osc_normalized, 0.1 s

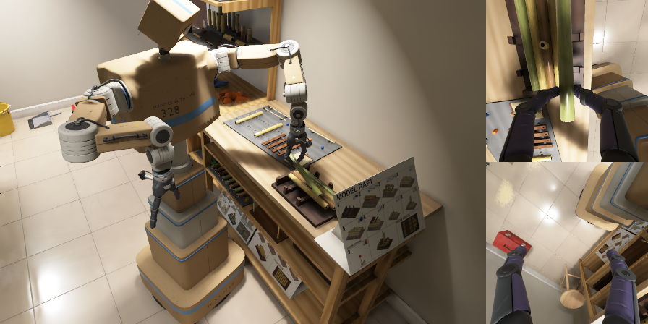R 316 -276 203, -4 -4 -100, -35 94 -3, 126, tips 0 -74 146, 0 74 147. L 451 283 173, 6 -1 -100, -26 -97 0, 17, tips 0 16 145, 0 -17 145. Base. Camera 1051 -684 1010, -54 58 -60, 73 68 1

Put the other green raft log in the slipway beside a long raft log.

[0.000, 0.000, 0.000, 0.000, 0.000, 0.000, -1.00, 0.000, 0.000, 0.000, 0.000, 0.000, 0.000, 0.002, 0.000, -0.036, -0.009, -0.037, 0.007, 0.96, 0.000, 0.000, 0.000, 0.000, 0.000, 0.000, 0.000, 0.000, 0.000]
